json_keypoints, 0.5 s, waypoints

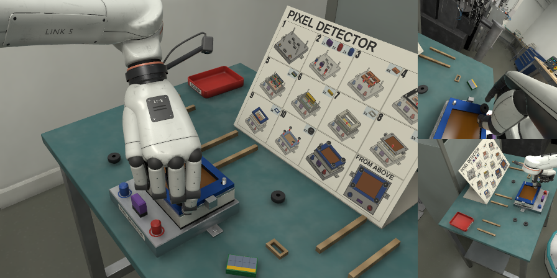R 456 -124 98, 2 -1 -100, -53 -85 -1, 22, tips 22 36 177, 22 97 178, 9 61 106, -14 57 94, -30 55 84. Base. Camera 68 -517 611, 61 52 -59, 64 -77 -2
{"arm": {"points": [453.8, -122.9, 217.7, 467.4, -105.8, 97.8, 444.9, -141.4, 97.6], "thumb": [21.8, 35.9, 176.8], "index": [21.7, 97.5, 177.8], "middle": [8.9, 61.3, 105.5], "ring": [-14.0, 56.8, 94.0], "little": [-30.2, 55.5, 84.4]}, "base": [0.0, 0.0, 0.000]}

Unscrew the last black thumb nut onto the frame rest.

{"arm": {"points": [456.8, -124.0, 215.7, 471.8, -109.0, 95.7, 441.7, -139.0, 95.7], "thumb": [22.0, 35.6, 176.7], "index": [21.5, 96.9, 177.7], "middle": [8.8, 61.5, 105.9], "ring": [-14.0, 56.7, 94.0], "little": [-29.9, 55.5, 84.5]}, "base": [0.1, 0.0, 0.001]}
